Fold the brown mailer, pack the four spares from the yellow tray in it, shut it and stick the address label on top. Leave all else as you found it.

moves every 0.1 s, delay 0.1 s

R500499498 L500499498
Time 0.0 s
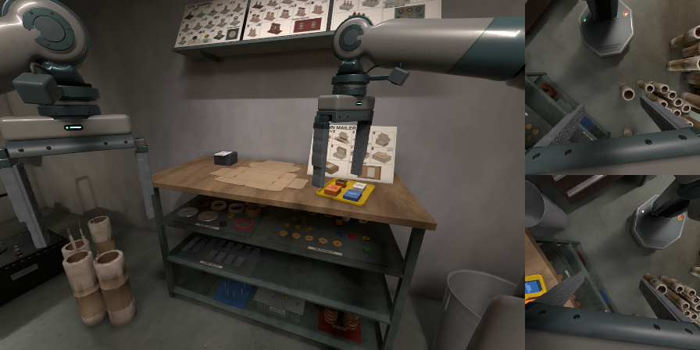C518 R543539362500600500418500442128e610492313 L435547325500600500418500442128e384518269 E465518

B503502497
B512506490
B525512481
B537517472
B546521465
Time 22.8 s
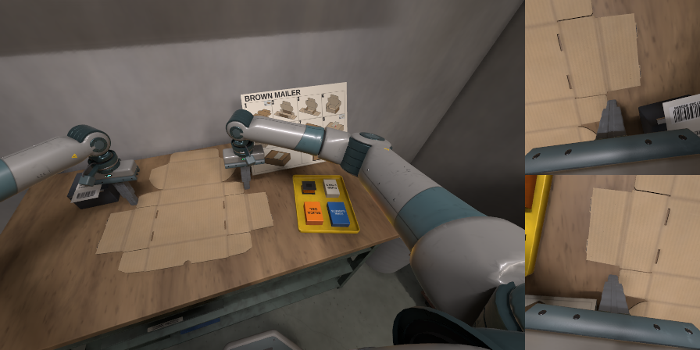C546 R484651379501600500402501482000e564587351 L387651361500600500402500482000e355573282 E486546

R492476496 L506475500
R489470495 L513470500
R485468495e485482506 L518468501
R478471495 L524472503
R472475494500500502500 L530476504
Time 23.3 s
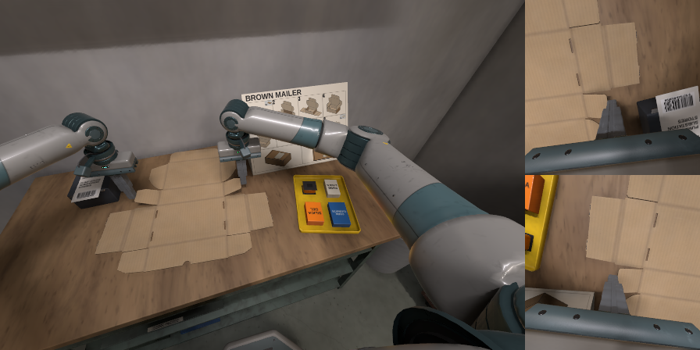C546 R481640378502600500402502482000e561581352 L390640361499600500402499482000e356568284 E486546

R464483493500500504500 L537485506500501496500
R457492491499500507500 L544494507500501494500
R454503491498500510500 L546504508501500490500
R456508491498500512500 L545508506502500488500
R461516491498500514500 L540515504503500487500e506516503
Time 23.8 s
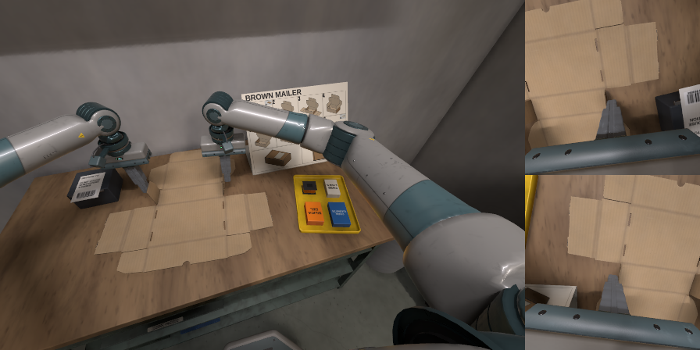C546 R467637375495600499402495483000e552580352 L404637364506600501402506482000e360568288 E486546

R467522491498500514500 L535521502503500487500
R476525494499500511500 L526524502502500490500
R484525496499500507500 L519524502501500493500
R490521498 L512520502501500496500
R495515499 L506515501
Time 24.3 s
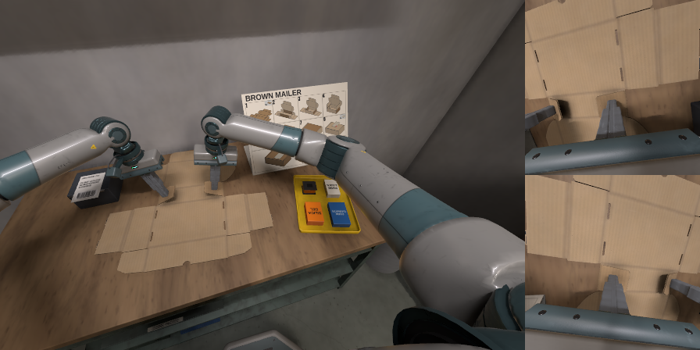C546 R456646373481598496403480483000e550588350 L416646365520598503404520483000e361574288 E486546

R498509499 L503508500
R501502499 L501502500
R505490500 L497489499500500501500
R511479501501500498500 L492478498500500502500
R523471503502500494500 L480469496499500507500
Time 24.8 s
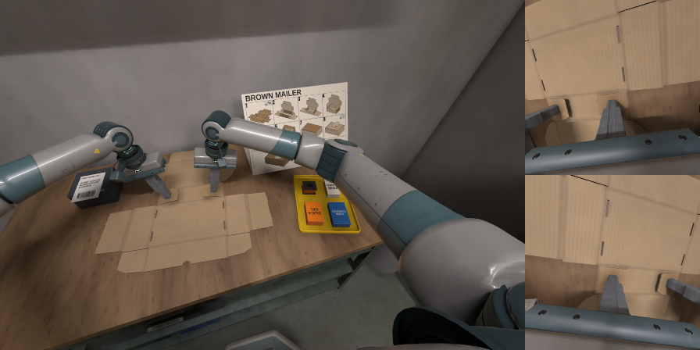C546 R455648373480598496404480483000e549591349 L416647365520598504404521483000e362576288 E486546

R535470505502500489500e507471510 L469468493498500512500
R548474505503500485500e512473509 L456473488497500515500
R558479503503500484500e519476508 L448479482497500516500
R564487493502500487500e534487504 L445487471497500512500
R566493483 L447494461498500508500
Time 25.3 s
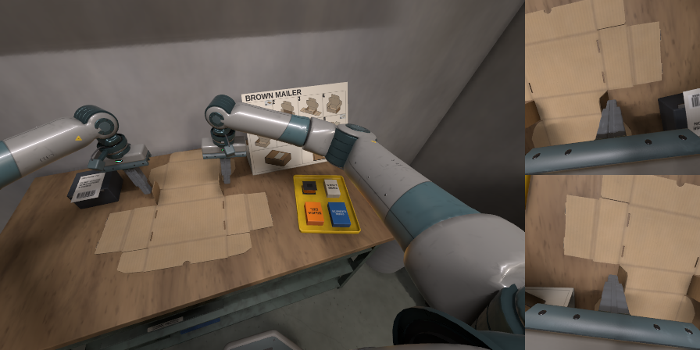C546 R473637375497600500402497482000e557580352 L399637360503600501402503483000e357567284 E486546

R565498473 L451498453
R563501468 L454500450
R563502466 L456501448
R562504466 L457504448
R558513466 L460513451
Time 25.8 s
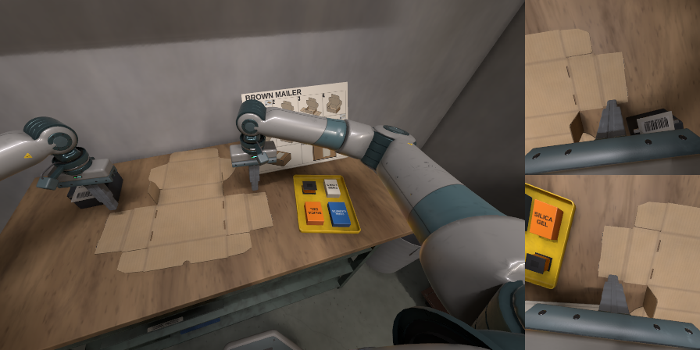C546 R498637364500600501402500482000e581582349 L380637342500600500402500483000e344565264 E486546

R551521469 L465521457
R535521477 L476519470
L487513483
L495505493500500500500
hold
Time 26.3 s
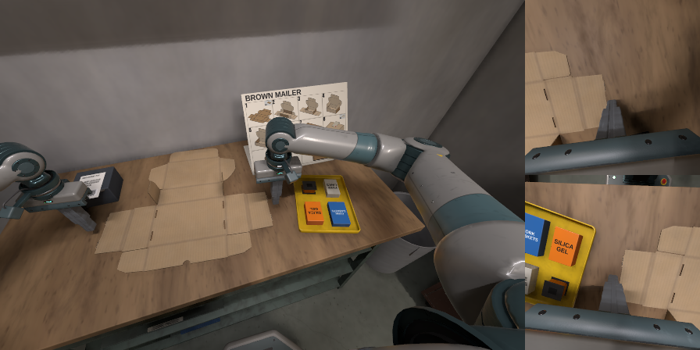C546 R511643356500600501402500482000e594586344 L370643331500600500402500483000e339566253 E486546

R502500498
hold
hold
hold
R498510499 L500509500
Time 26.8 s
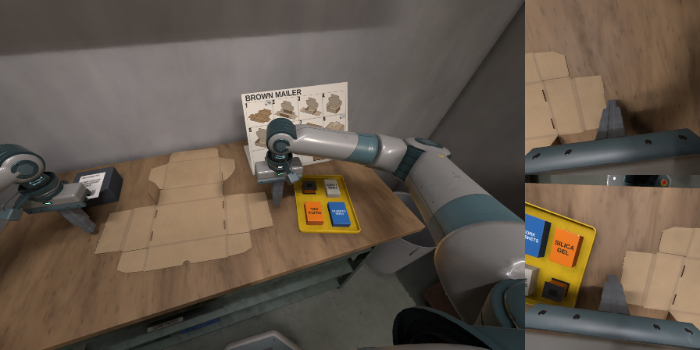C546 R511643356500600500402500482000e594586344 L370643331500600500402500483000e339566252 E486546

R496519498 L499519501
R495524498 L500524500e503507506
R495521499 L502521500
R491513498 L506514501
R486506496 L510507501
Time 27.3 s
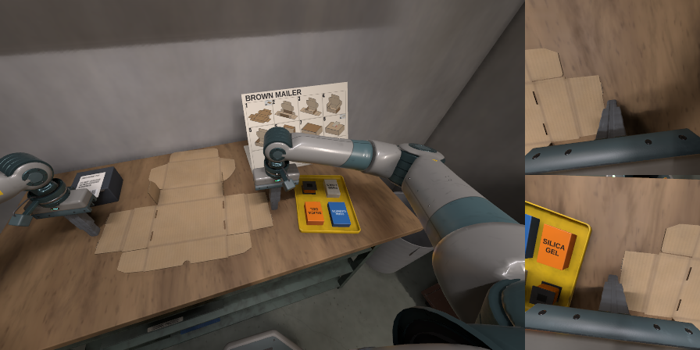C546 R510650356501600500402501482000e593590343 L370650331500600500402500483000e340568252 E486546

R487498496500500501500 L510503501
R490493497
R494485499e495491505
R493477499
R488471498
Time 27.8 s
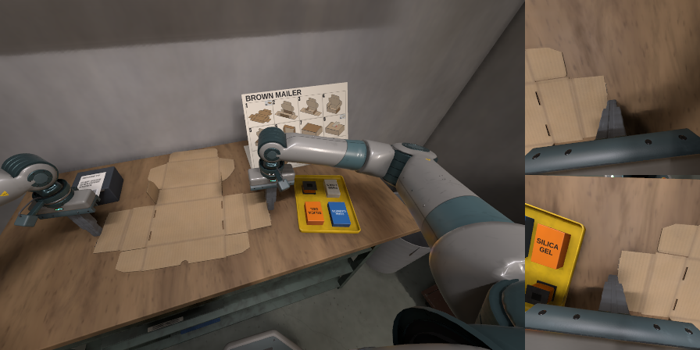C546 R506649355501600500402501483000e590590345 L371651331499600500402499482000e340569254 E486546

R481469496
R475471495
R470475495e474482513
R462484493e468480514
R454493492e461485513
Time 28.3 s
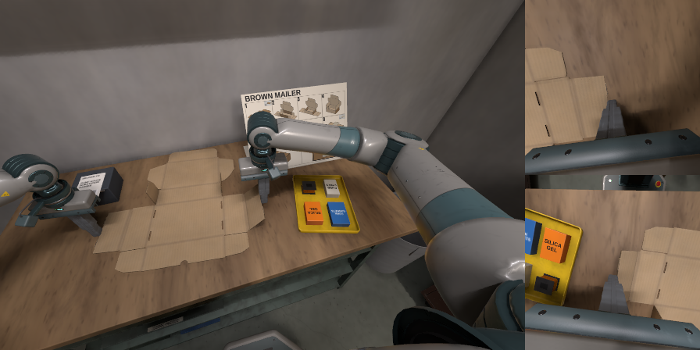C546 R500637354502600500402502483000e583584349 L371651332498600500402498482000e340569254 E486546

R450506491
R453513491
R462521493
R471527495
R483531497
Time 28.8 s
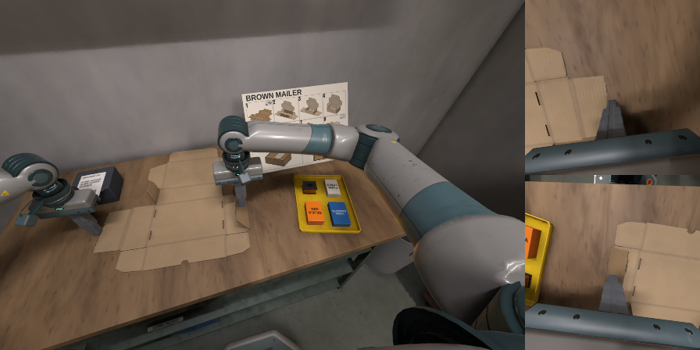C546 R482640351501600500402501482000e568582352 L371651332499600500402499482000e341569254 E486546

R492531498
R497524498
R500516499 L507504501
L508504501
L510503501
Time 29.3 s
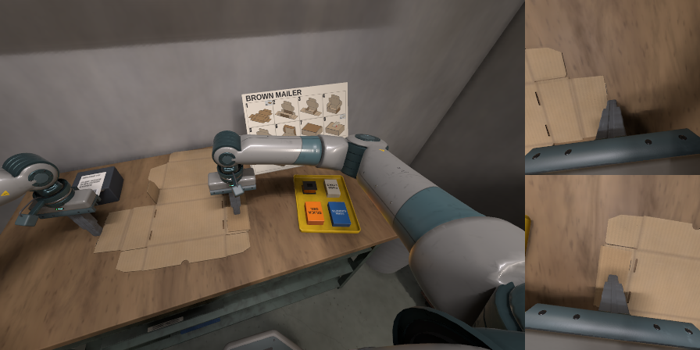C546 R478649351500600500402500482000e563588351 L371651332499600500402499482000e341569255 E486546

L510499501
L510493501
L512486501
L514477502
L518471502
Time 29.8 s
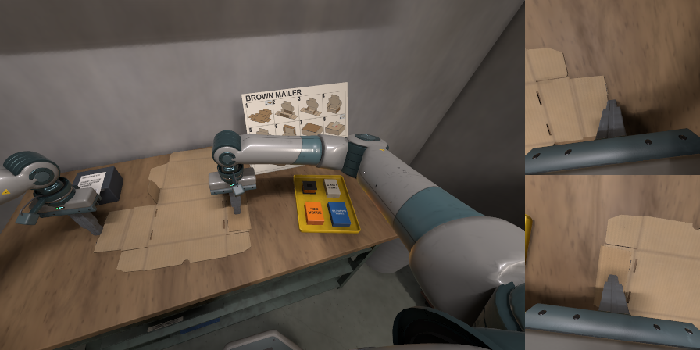C546 R479649351500600500402501482000e564588351 L372649332498600499402498482000e341568255 E486546

L523469503
L529472504
L535476505
L543485506
L550495508
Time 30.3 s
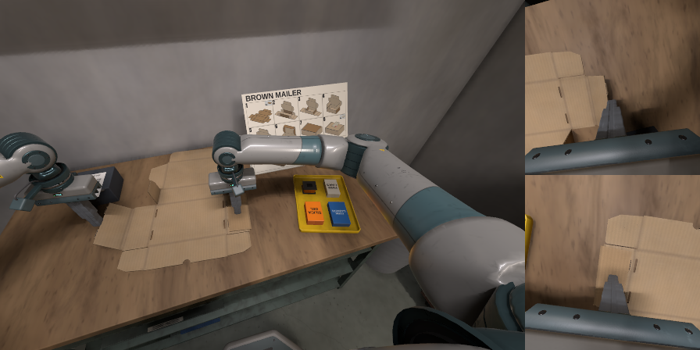C546 R479649351501600501402501482000e563588351 L381636333498600500402498482000e342565260 E486546

L552508509
L549514510
L540522508
L531528505e512514519
L520530503
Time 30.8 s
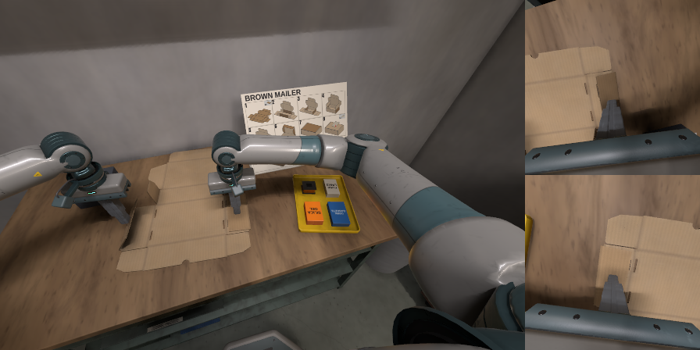C546 R478649351500600500402500482000e562588351 L397641336500600500402500482000e346568268 E486546

L512529501
L506521500
hold
hold
hold
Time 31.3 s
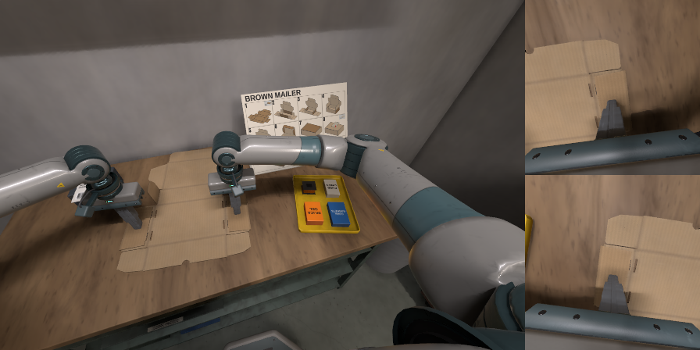C546 R478649351500600500402500482000e562588351 L401649337500600500402500482000e348572271 E486546

R507488500 L494487498
R515471502 L486472496
R529463504 L473465494
R539468505 L464470491
R539495504 L464494490
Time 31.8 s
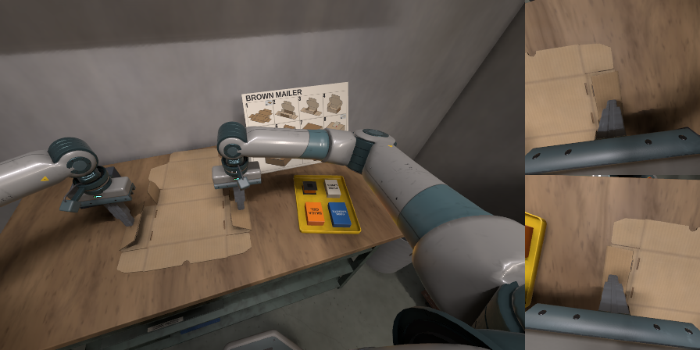C546 R484642351500600500402500482000e567585351 L396642335500600500402500483000e347569268 E486546

R533521504 L469518492
R519536502 L481532495
R506535501e505516494 L493533498
R496524499 L504523500
R491511497 L511511501
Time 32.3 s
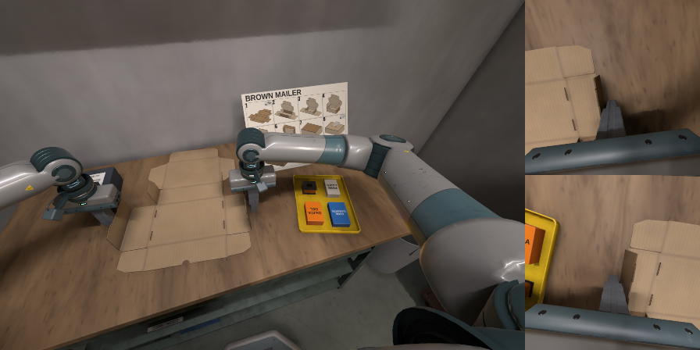C546 R493650353500600500402500482000e577587348 L387649334500600500402500483000e343570261 E486546

R491499497 L511499501
R492493497 L509492501
R493486497 L506484501
R493477497 L508477501
R489471496 L512472502e502487509
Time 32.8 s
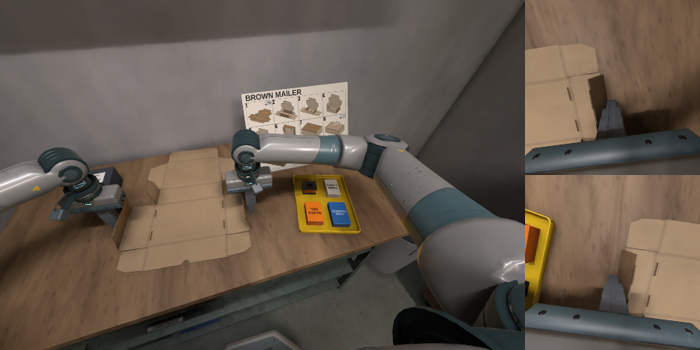C546 R490648352501600500402501482000e574586349 L389647334499600500402499482000e344570263 E486546

R485469495 L517470503
R480470495 L522471504
R478474495 L523476504
R480481495 L521483504
R486489496 L515490503
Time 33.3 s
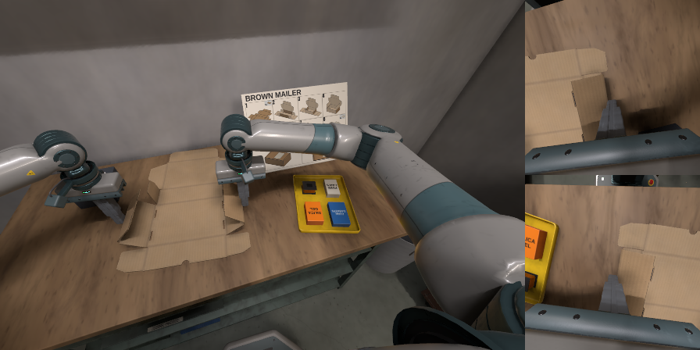C546 R484637351501600500402501483000e567581352 L395637335499600499402499483000e345566268 E486546

R500498499 L502498500
R515506501 L488505497
R529513504 L475512493
R537516502 L469516489
R532513488 L478513477
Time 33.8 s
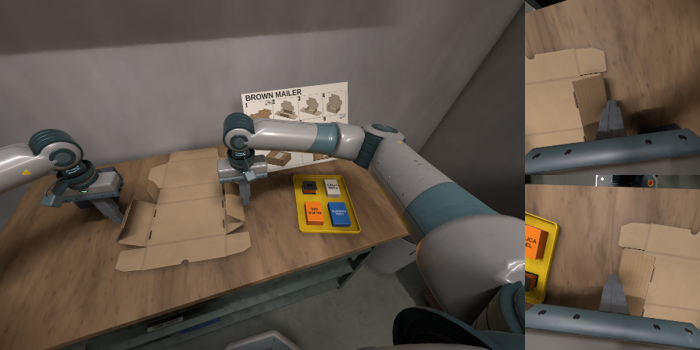C546 R490639352500600500402500482000e574582350 L390639334500600500402500483000e344566263 E486546

R523510470e522509493 L491510464
R514506457e511508495 L503506455
R510504452e504509496 L509503450
R509503450e501510497 L512502450
R509503452 L513502452
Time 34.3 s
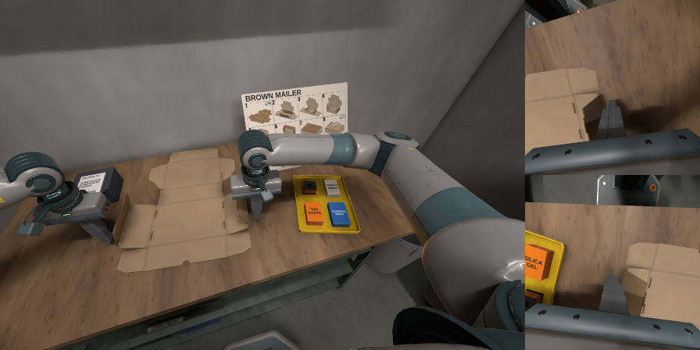C546 R496642338500600501402500482000e579586349 L389642318500600500402500483000e339567250 E486546

R507502464 L510501465
hold
L503500492
L502500497
R501500498
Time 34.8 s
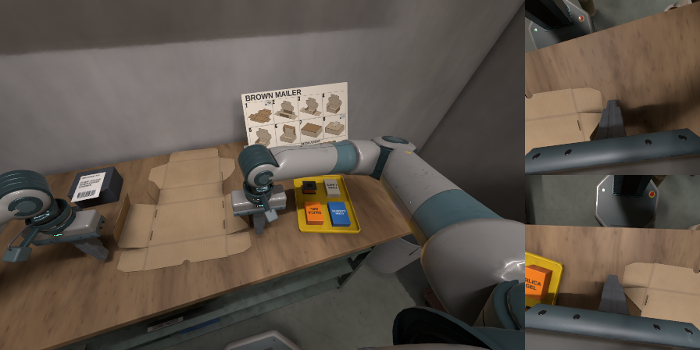C546 R497643329500600500402500482000e579588348 L391643310500600500402500483000e337566245 E486546

hold
hold
R501499499
R499505499 L502505500
R495517499 L503515502
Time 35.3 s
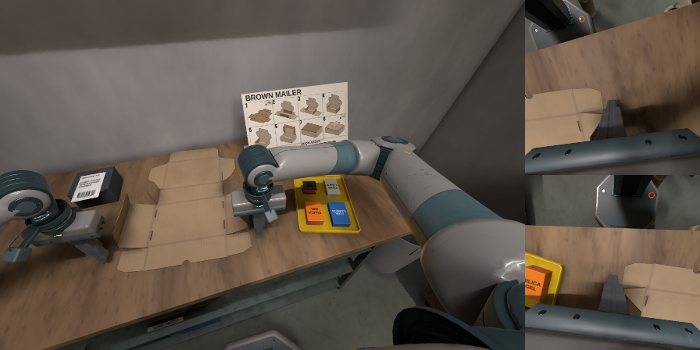C546 R497643329500600500402500482000e579588348 L391643310500600500402500483000e337566245 E486546

R493524498 L505523502
R493525498 L505524502
R492519498 L508519501
R488510497 L512511501
R487500497 L513501501
